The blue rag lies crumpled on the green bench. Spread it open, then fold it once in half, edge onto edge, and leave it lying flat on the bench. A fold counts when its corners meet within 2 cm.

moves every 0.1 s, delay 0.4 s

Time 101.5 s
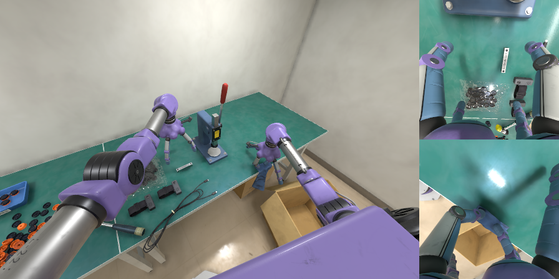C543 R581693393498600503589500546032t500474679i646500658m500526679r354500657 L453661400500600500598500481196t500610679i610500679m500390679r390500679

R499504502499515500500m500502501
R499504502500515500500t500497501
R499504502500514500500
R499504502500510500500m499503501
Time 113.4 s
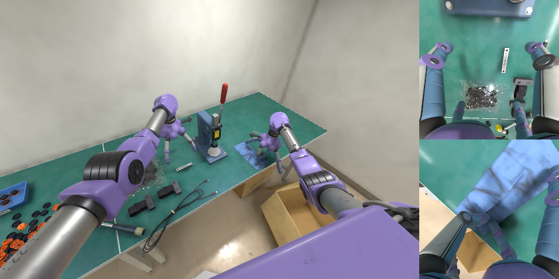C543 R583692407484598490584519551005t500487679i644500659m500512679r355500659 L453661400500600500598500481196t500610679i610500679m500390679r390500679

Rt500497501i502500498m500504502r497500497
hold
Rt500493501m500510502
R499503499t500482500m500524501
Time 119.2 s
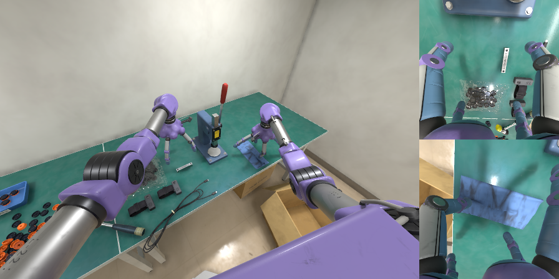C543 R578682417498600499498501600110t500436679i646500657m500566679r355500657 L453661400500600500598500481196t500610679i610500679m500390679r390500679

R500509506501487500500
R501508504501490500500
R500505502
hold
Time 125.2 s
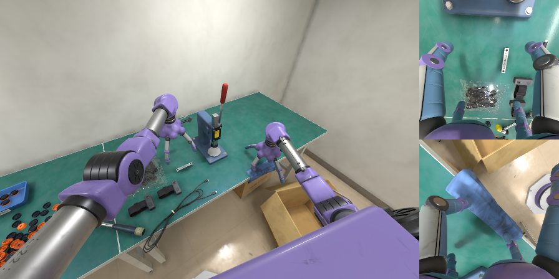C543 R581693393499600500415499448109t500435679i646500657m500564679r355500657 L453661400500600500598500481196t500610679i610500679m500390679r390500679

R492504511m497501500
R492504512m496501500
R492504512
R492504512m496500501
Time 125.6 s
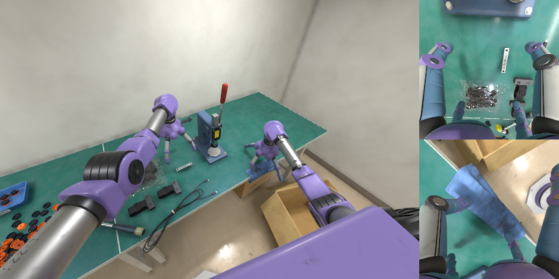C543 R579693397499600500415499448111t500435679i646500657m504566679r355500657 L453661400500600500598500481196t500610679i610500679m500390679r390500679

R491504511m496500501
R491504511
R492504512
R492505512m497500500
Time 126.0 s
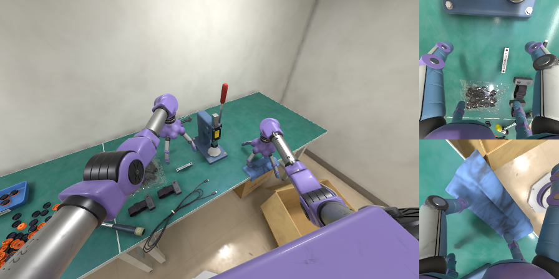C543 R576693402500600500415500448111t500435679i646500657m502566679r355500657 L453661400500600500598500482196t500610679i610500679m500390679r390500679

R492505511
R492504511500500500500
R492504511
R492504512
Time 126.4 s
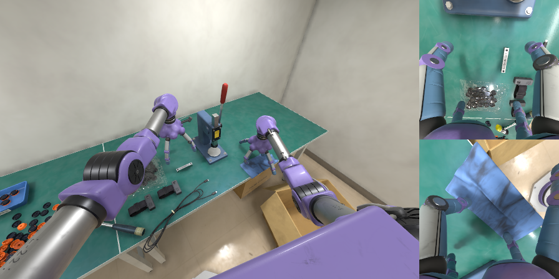C543 R573693407500600500415499448111t500435679i646500657m500565679r355500657 L453661400500600500598500481196t500610679i610500679m500390679r390500679

R492504511m500500501
R492505511
R494505507t500500499
hold
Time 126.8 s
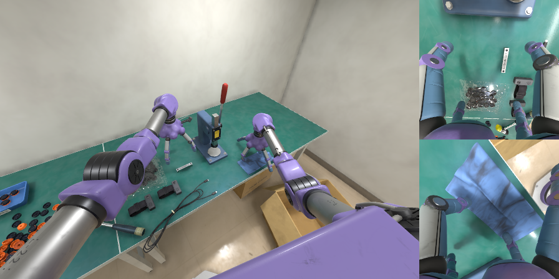C543 R570693411500600500415500448110t500435679i646500657m498565679r355500657 L453661400500600500598500481196t500610679i610500679m500390679r390500679

hold
R500504500500500499500
Rt500500501
Rm498501501
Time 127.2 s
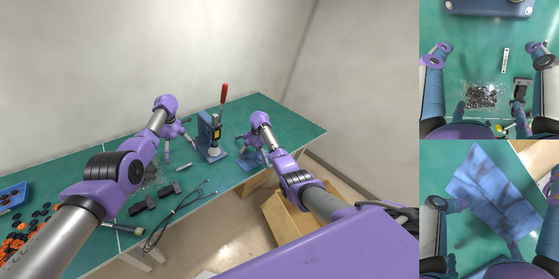C543 R567693416500600499415500448110t500435679i646500657m500564679r355500657 L453661400500600500598500481196t500610679i610500679m500390679r390500679

R500500500500500500500t500499501m498503501
R500496500m498503500
R500489499
R502477499m501500499
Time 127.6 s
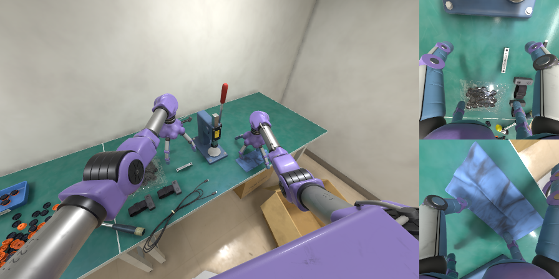C543 R567693416500600499415499447109t500435678i646500657m500564679r355500657 L453661400500600500598500481196t500610679i610500679m500390679r390500679

R506468501500501499500
R515465505500502499500
R526467508500504500500
R535472511500505500500
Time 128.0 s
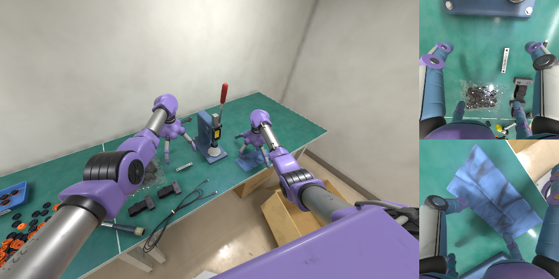C543 R567691416499600499415499447113t500434679i646500657m499567679r355500657 L453661400500600500598500481196t500610679i610500679m500390679r390500679

R538477512500505500500
R540480512500506500500
R542483510500506500500
R544485508500506500500
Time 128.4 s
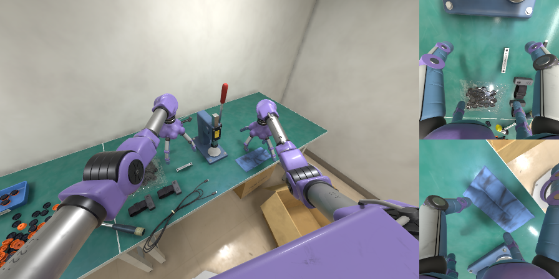C543 R575675418501600500413500451112t500434679i646500657m500566679r355500657 L453661400500600500598500481196t500610679i610500679m500390679r390500679

R544487507500506500500
R543489506501507500500
R542492504501506499500
R538495503500506499500
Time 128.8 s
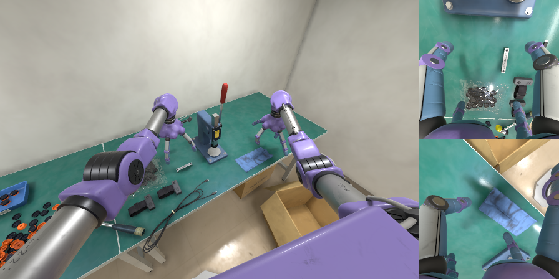C543 R593667423500600500409500459112t500434679i646500657m500566679r355500657 L453661400500600500598500481196t500610679i610500679m500390679r390500679

R531497503500505499500
R519499502
hold
R501500500
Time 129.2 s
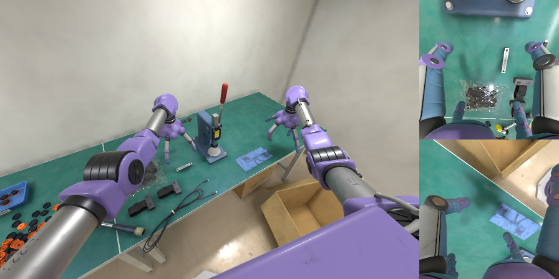C543 R611663425500600500406500467112t500434679i646500657m500566679r355500657 L453661400500600500598500481196t500610679i610500679m500390679r390500679

hold
hold
R500500500
hold
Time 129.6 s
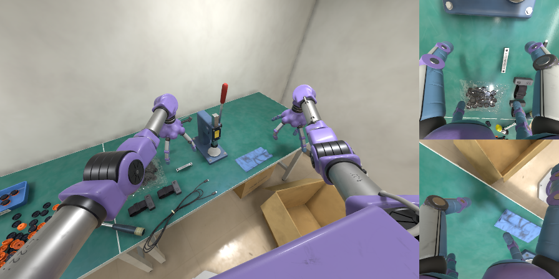C543 R618663426500600500404500471112t500434679i646500657m500566679r355500657 L453661400500600500598500481196t500610679i610500679m500390679r390500679

hold
hold
hold
hold
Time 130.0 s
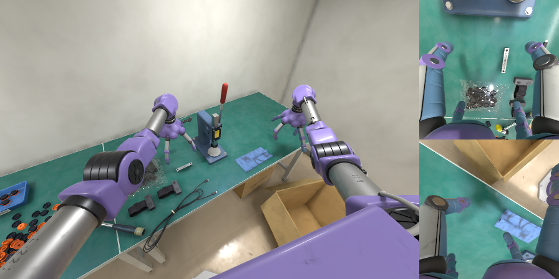C543 R618663426501600500404501470112t500434679i646500657m500566679r355500657 L453661400500600500598500481196t500610679i610500679m500390679r390500679

hold
hold
hold
hold
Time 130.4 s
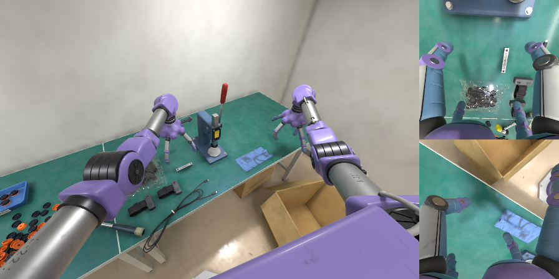C543 R618663426501600500404501470112t500434679i646500657m500566679r355500657 L453661400500600500598500481196t500610679i610500679m500390679r390500679

done
